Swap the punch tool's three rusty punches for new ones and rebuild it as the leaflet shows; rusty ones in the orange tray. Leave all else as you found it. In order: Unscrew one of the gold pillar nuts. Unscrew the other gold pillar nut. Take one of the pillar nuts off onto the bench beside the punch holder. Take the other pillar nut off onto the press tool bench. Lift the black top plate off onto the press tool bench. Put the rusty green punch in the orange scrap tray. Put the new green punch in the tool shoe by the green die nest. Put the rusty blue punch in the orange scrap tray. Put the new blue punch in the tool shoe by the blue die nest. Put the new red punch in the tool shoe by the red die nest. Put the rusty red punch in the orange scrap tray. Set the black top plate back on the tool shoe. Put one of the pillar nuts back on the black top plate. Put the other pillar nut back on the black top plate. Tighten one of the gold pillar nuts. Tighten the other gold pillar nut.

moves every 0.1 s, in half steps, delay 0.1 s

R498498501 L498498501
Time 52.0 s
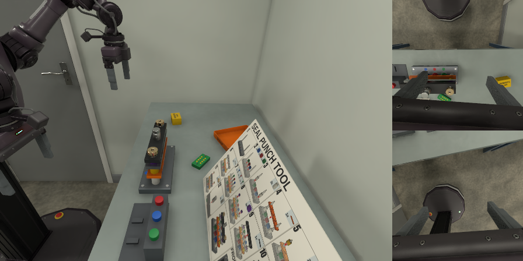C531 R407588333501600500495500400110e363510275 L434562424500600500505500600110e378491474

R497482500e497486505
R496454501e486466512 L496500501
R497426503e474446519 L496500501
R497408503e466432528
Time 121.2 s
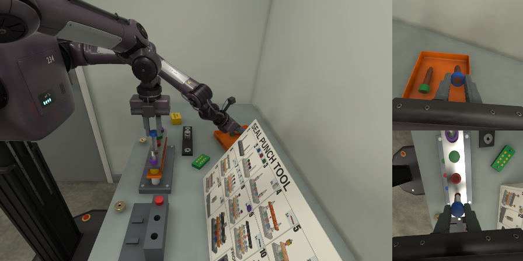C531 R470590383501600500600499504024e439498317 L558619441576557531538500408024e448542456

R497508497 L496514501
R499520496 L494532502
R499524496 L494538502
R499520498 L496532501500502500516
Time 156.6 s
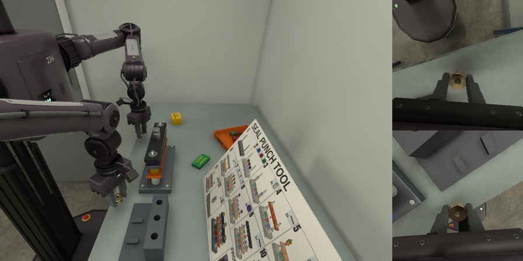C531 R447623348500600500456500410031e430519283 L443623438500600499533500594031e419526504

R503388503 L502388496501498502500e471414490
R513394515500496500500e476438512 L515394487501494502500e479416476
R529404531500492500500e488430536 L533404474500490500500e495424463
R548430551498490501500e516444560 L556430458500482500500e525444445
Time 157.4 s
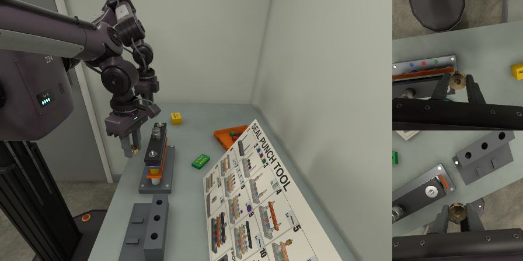C531 R462591363500600499466499406031e431498299 L459591425500600500515500599031e423502487

R529518531 L531520471500488497500
R509514514502498499500 L510514487
hold
L497498500
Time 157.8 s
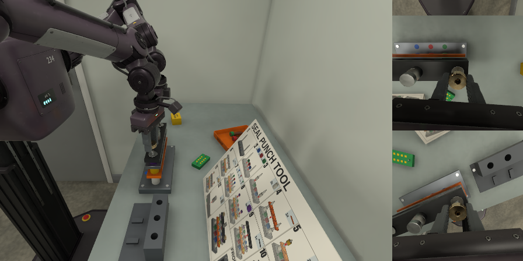C531 R471594372500600500471500404031e436499309 L468594417500600500504500600031e430504478

hold
hold
hold
hold
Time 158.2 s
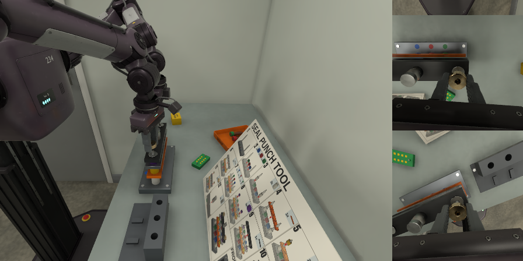C531 R471594371500600500471500404031e436499309 L468594417501600500504500600031e430504478

R499500498
hold
R497498500
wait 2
R498510501 L498510501
R498522501 L500522503
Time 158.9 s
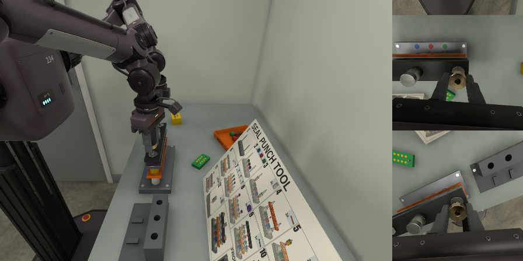C531 R471594371500600500471500404031e436499309 L468594418501600500504500600031e430504478

R498524501 L501524502
R498520501 L500518500
R497512500 L497510500
hold
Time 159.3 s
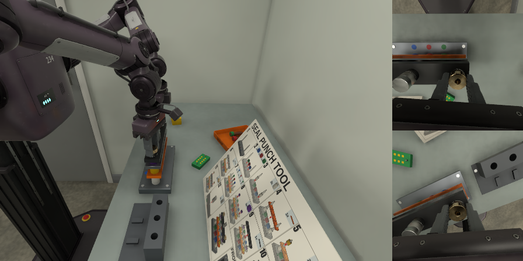C531 R471599372500600500471500404031e438501310 L469599418500600500504500600031e432506478

hold
R497500500500544500500 L500502500500546500500
R497502500500590500500 L500502500500592500500e495484488
R497502500500606500500 L500502500500606500500
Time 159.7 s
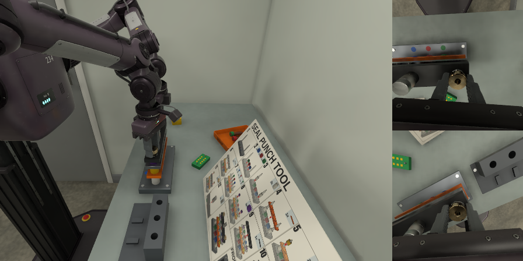C531 R471599372500600500458500409031e439502309 L469599418500600500518500598031e432506478

R497502500500610500500 L500502500500608500500e494480487
R497502500500610500500 L500502500500610500500
R497502500500608500500e509518498 L500502500500610500500e494478484
R498502501500608500500e502500506 L500502500500610500500
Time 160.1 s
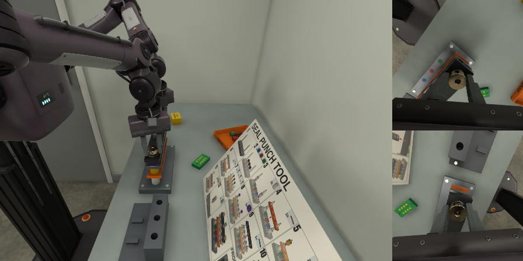C531 R471599372501600500405501469031e441507307 L469599418500600500584500554031e430501476

R498502501500610500500 L500502500500610500500
R498502501500610500500e504506502 L500502500500610500500
R500502500500608500500e501496507 L500502500500610500500e499494490
R500502500500608500500 L500502500500610500500
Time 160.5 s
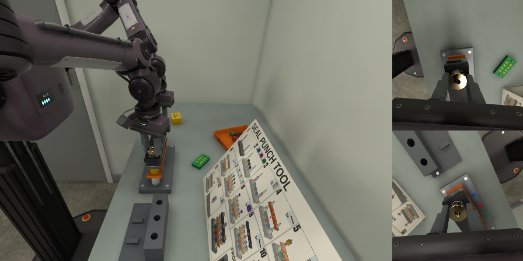C531 R471599372501600500413501549031e441508307 L469599418500600500597499475031e428496473

R500502500498610501500e503502503 L500502500500608500500e505504496
R500502500500610500500e501496507 L500502500502608499500
R500502500500608500500e501500504 L500502500502610499500e506506498
R502502499500608500500e501498504 L500502500502610499500
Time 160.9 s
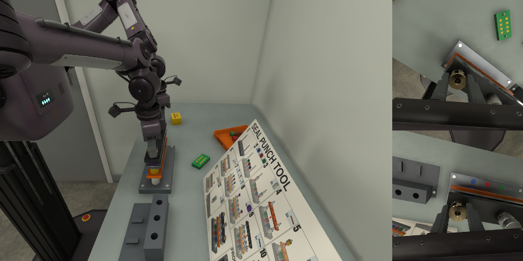C531 R471599372501600500477500597031e441508307 L468599418500600500547499412031e427495472

R502502499500610500500 L500502500500610500500e503502495
R502502499500610500500e503502503 L500502500500608500500e502502496
R502502499500610500500e500498506 L500502500500608500500e504504499
R500502497500610500500 L500502500502610499500e505504496
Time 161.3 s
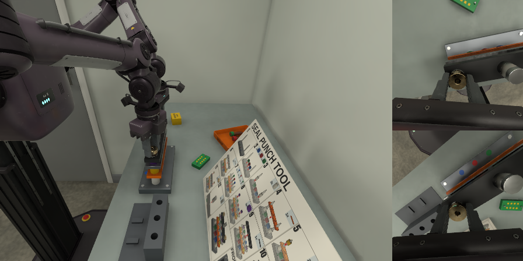C531 R471599372501600500556500583031e441508307 L468599418500600500467500406031e427496473

R500502497500610500500e501500502 L500502500502610499500e506504498
R500502497500608500500e500498503 L500502500502610499500e505502496
R500502497500608500500e503506500 L500502500502608499500e505504496
R500502497500610500500e501502502 L500502500502610499500
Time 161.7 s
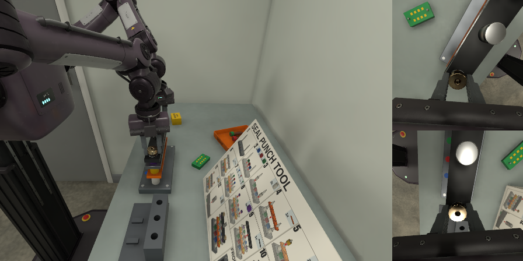C531 R471600372501600500599499516031e441507307 L469599418500600500408500461031e427496473

R499502496500610500500 L500502500502610499500e505502496
R499502496500608500500e501502502 L500502500502608499500e507508499
R497502497500610500500e500498503 L500502500500608500500
R497502497501610502500 L500502500500610500500
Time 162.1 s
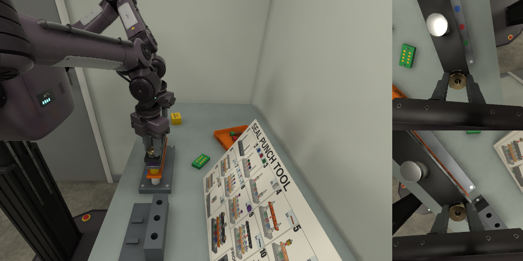C531 R471600372501600500578499438031e441508307 L469599418500600500409500541031e427496473

R497502497501602502515e507518496 L500502500502602499515
R497502497500568500509 L500502500502568499509
R497502497501532502500 L500502500500532500500
L500502500500512500500
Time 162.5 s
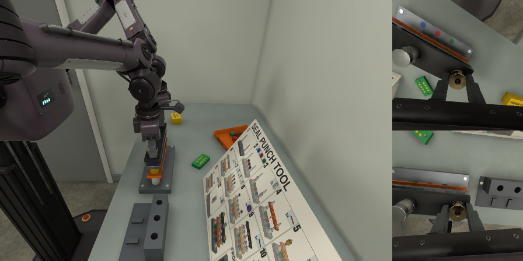C531 R471600372501600500519500402031e442510307 L469599418500600500457500590031e426492470

R496502498500496500500 L500502500500496500500
R497498500500454500500 L496500498500454500500
R496496501500412500500e495484510 L494498500500412500500
R496498501500396500500 L496498501500396500500
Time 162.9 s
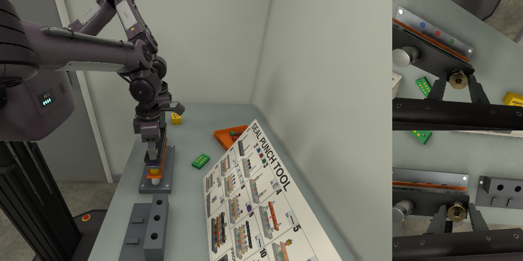C531 R471600371501600500529500404040e442510306 L469600418500600500448500585040e426493470

R498498501500394500500e495480512 L498498501502394499500
R500498500500392500500 L498498501502392499500
R500498500502392499500e492478512 L497500500499392498500e512520511
R497500500502392499500 L499500498499392498500
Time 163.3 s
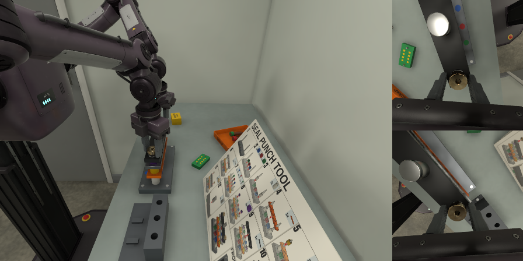C531 R471600372500600500590500455040e440505308 L469599418500600500402500521040e429498474

R496500501500392500500 L496498498500392500500
R497498500500392500500e491480518 L497498500500392500500
R499498498500392500500 L498500501500392500500
R497498500500392500500 L497500500500392500500e510520505
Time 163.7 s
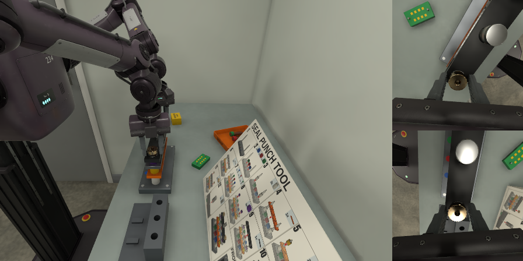C531 R471600372500600500593500536040e438500311 L469599418500600500419500442040e431503477

R497500500502392499500 L497498500500392500500
R497500500502392499500 L497498500502394499500
R497498500502392499500e498492510 L497500500502394499500e506506498
R497498500500392500500e504502502 L499500498500392500500e502496496
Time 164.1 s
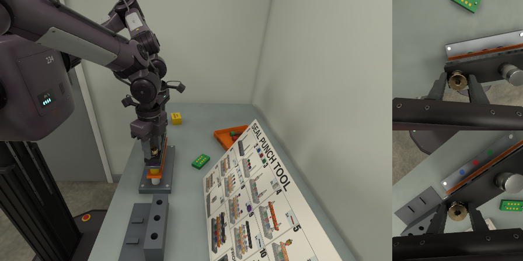C531 R471600372500600500536500593040e435496313 L469599418500600500487500401040e432508479

R499498498500394500500 L499498498500392500500
R499500498500394500500e504504502 L497498500500392500500e500500497
R498498501502392499500 L498500501499392498500
R498498501502392499500e503504500 L497500500500392500500e503504497
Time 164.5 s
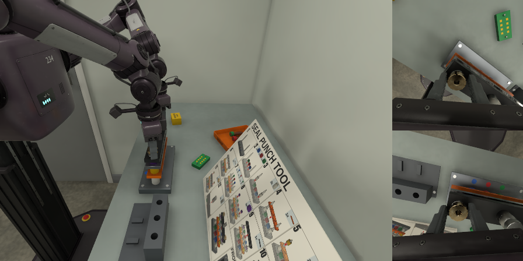C531 R471600372500600499456500590040e435496314 L469599418500600500565500424040e432507479

R497498500500392500500e504504502 L497500500500392500500e501494492
R497500500500392500500e506506500 L499498498502392499500
R499498498500392500500 L497498500500392500500e503502497
R499500498500392500500e503502503 L497498500500392500500e500500497
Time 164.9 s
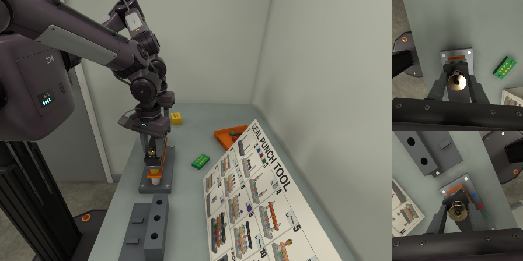C531 R471600372501600500404501529040e435496313 L469600418501600500600499496040e432507479

R497498500502392499500e504506499 L497498500500394500500
R497498500500394500500e504506499 L497498500500394500500e502500496
R497498500500392500500 L497500500500392500500e500498497
R497500500500392500500e499492511 L497500500500392500500
